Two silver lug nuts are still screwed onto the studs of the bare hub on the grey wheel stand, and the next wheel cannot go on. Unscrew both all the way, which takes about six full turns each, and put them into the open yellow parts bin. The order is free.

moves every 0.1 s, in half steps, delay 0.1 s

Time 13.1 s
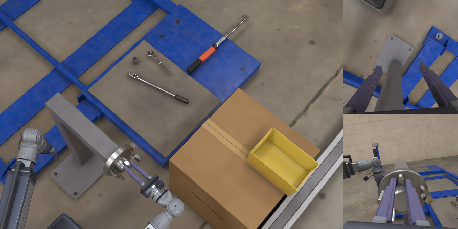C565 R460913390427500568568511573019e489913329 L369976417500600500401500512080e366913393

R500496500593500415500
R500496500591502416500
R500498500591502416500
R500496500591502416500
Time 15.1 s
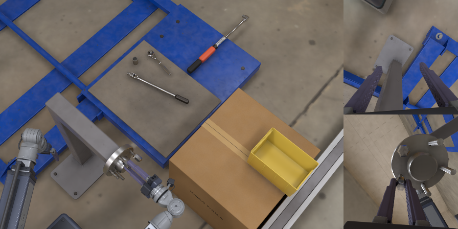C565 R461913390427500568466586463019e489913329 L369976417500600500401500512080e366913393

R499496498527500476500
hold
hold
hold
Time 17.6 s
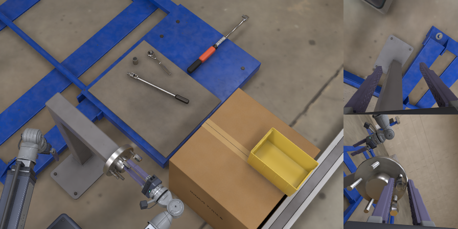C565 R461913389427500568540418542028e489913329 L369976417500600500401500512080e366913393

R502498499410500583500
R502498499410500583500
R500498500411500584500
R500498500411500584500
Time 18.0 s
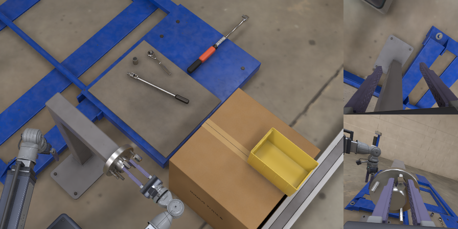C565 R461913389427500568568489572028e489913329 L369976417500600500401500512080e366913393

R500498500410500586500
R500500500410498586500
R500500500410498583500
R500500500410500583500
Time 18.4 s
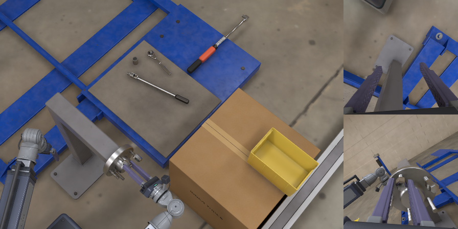C565 R461913389427500568550567554028e489913329 L369976417500600500401500512080e366913393

R500498500415500580482
R500498500443500552500
R500498500476500522500
hold
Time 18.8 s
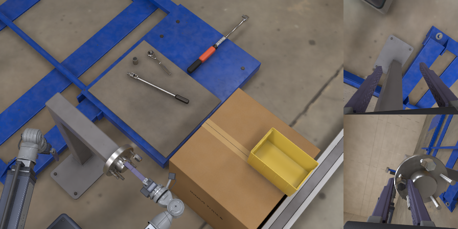C565 R461913389427500568512598514028e489913329 L369976417500600500401500512080e366913393

hold
hold
R499496498507500496500
R499496498535500469500
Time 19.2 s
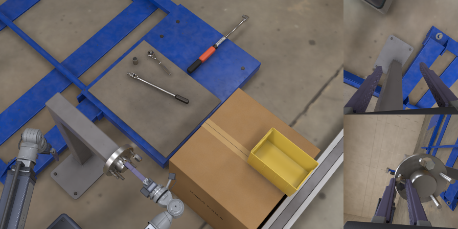C565 R461913390427500568512598513021e489913329 L369976417500600500401500512080e366913393

R499496498566500439500
R499496498586500419500
R499496498590500417500
R501496497590500417500
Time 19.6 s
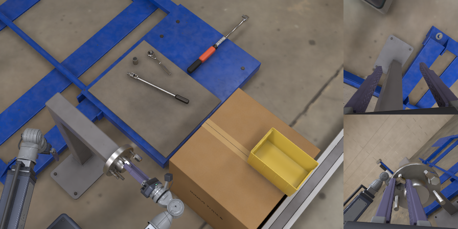C565 R461913389427500568548570552021e489913329 L369976417500600500401500512080e366913393

R501496497591500416500
R501496497591500416500
R501496497590500417500
R499496498590502417500
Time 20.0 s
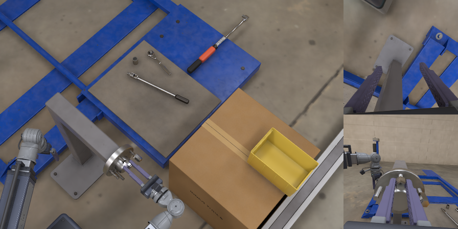C565 R461913389427500568568493573021e489913329 L369976418500600500401500512080e366913393

R499496498591502416500
R499496498591500416500
R499496498591500416500
R499496498590500417500
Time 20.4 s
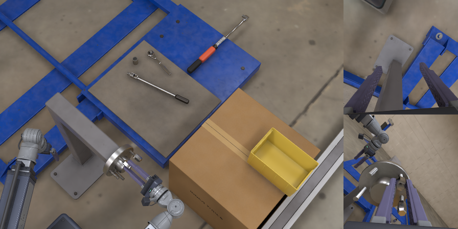C565 R461913389427500568542421545021e489913329 L369976417500600500401500512080e366913393

R499496498590500417500
R499496498591500416500
R499496498591500416500
R499496498591500416500
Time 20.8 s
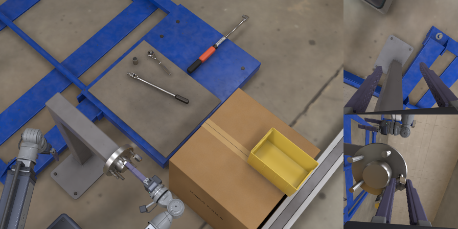C565 R461913389427500568495400495021e489913329 L369976418500600500401500512080e366913393

R499496498591500416500
R499496498591500416500
R499496498591500416500
R499496498591500416500
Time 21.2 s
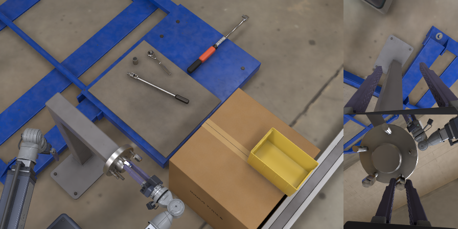C565 R461913389427500568442448437021e489913329 L369976418500600500401500512080e366913393

R499496498590500417500
R499496498590500417500
R499496498590500417500
R499496498591500416500
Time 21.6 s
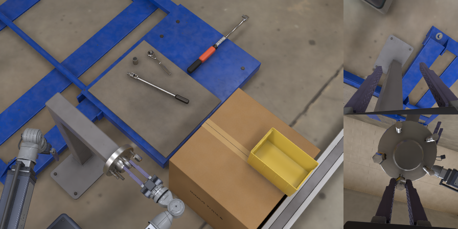C565 R461913389427500568435529430021e489913329 L369976418500600500401500512080e366913393

R501496497591502416500
R501496497591502416500
R501496497586500419514
R499496498558500446507
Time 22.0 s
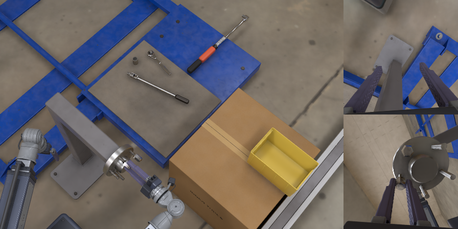C565 R461913389427500568472591470021e489913329 L369976418500600500401500512080e366913393

R499498498527500476500
hold
hold
hold
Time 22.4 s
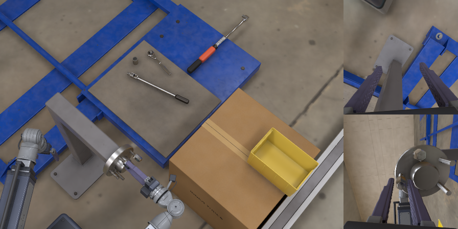C565 R461913389427500568488599488028e489913329 L369976417500600500401500512080e366913393

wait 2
R502498499465500531500
R500498500430500565500
R500498500410500583500
R500498500409500584500
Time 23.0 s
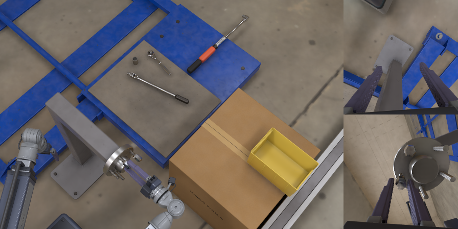C565 R461913389427500568462583460028e489913328 L369976417500600500401500512080e366913393

R502498499409500584500
R502498499408500587500
R500498500408498587500
R500498500410498586500
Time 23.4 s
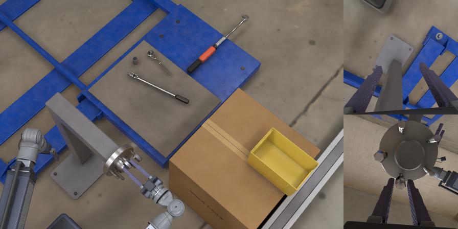C565 R461913389427500568432513428028e489913328 L369976417500600500401500512080e366913393

R500498500408498587500
R502498499409500584500
R500500500407500585500
R500498500409500584500
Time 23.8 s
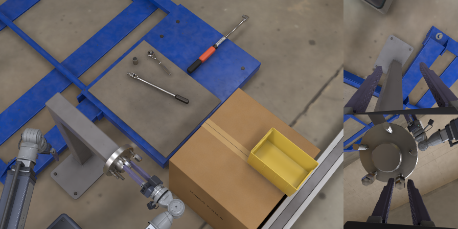C565 R461913389427500568449434445028e489913329 L369976417500600500401500512080e366913393

R500498500410500586500
R500498500410500586500
R500498500410498586500
R500498500408498587500
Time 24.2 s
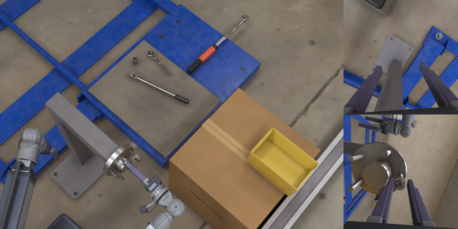C565 R461913389427500568501400501028e489913328 L369976417500600500401500512080e366913393

R500498500410500586500
R500498500408500587500
R500498500410500586500
R500498500410498586500
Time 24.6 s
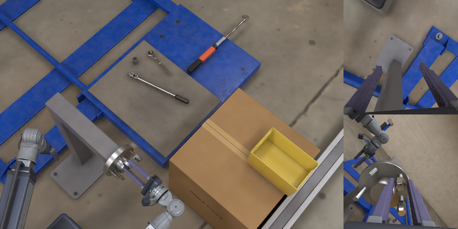C565 R461913389427499568553436556028e489913328 L369976417500600500401500512080e366913393

R502498499410500586500
R502498499410500586500
R500500500409500584500
R500500500410498586500
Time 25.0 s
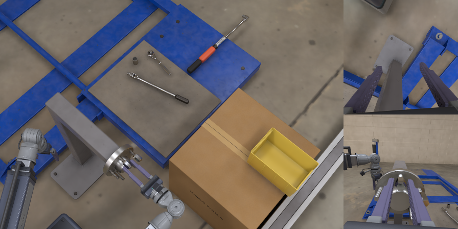C565 R461913389427499569568516572028e489913328 L369976417500600500401500512080e366913393

R500498500410500586500
R500498500415500580482
R499498498443500552500
R500500500476500522500
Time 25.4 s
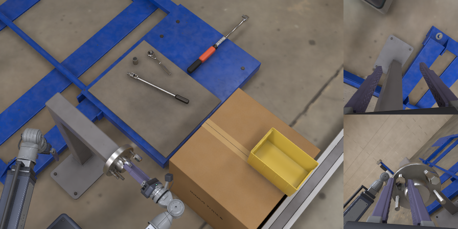C565 R461913389427499568538583541028e489913329 L369976417500600500401500512080e366913393

hold
R500498500
hold
R499496498507500496500
R499496498535500469500
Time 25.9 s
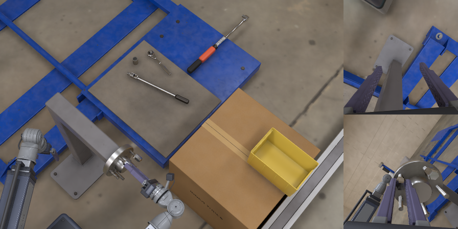C565 R461913389427500569535586537019e489913328 L369976417500600500401500512080e366913393

R499496498567500438500
R499496498586500419500
R499496498591500416500
R499496498590500414500
